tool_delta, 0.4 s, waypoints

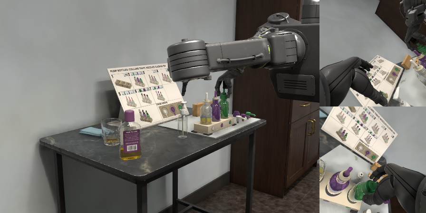R 284 248 1458, -1 100 0, -57 -1 82, 43, tips 13 11 105, 20 67 105, 6 67 106, -8 34 56, -18 33 50. L 84 176 1283, -7 77 64, 9 64 -76, 80, tips 13 7 104, 18 -86 105, 3 -85 106, -11 -86 103, -24 -86 87. Base. Camera 397, 0 20 98, 100 1 0

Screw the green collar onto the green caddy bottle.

R499499501500499500493t500505500i500495500m500494500r500500500l500500500 L500500500500500500499t501500500i500500500m500500500r500500500l500500500 B500500500
